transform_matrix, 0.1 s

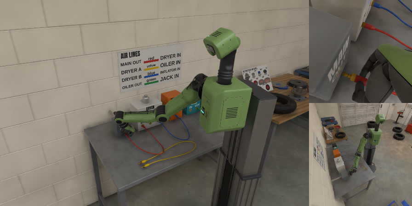R 484 -492 34, 30 -18 -94, -93 -26 -25, 3, tips 19 34 106, 18 58 109, 7 45 63, -10 43 55. Base. Camera 565 877 986, -19 -87 -45, -98 21 0
matrix: 0.201 -0.933 0.298 0.484 -0.948 -0.262 -0.182 -0.492 0.248 -0.246 -0.937 0.034; gripper: 0.003; thumb: 0.019 0.034 0.106; index: 0.018 0.058 0.109; middle: 0.007 0.045 0.063; ring: -0.010 0.043 0.055
base: 0.000 0.000 0.000

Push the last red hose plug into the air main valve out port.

matrix: 0.201 -0.933 0.297 0.488 -0.948 -0.262 -0.182 -0.500 0.248 -0.245 -0.937 0.035; gripper: 0.000; thumb: 0.019 0.043 0.101; index: 0.020 0.049 0.104
